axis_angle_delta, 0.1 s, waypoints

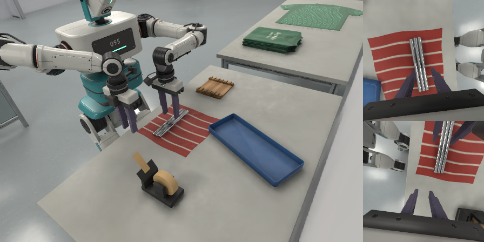R 420 -183 86, 0 0 -100, 99 12 0, 36. L 440 11 42, 0 0 -100, -99 -11 0, 52. Base. Camera 1065 -519 659, -57 53 -63, 73 68 -8

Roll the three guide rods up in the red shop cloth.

right position: -0.8 2.6 -1.2; rotation: -0.30 -0.26 0.92 1.0; gripper: 3.3
left position: -2.4 2.3 0.1; rotation: -0.77 -0.23 0.59 0.5; gripper: 3.6
base: 0.0 0.0 0.0
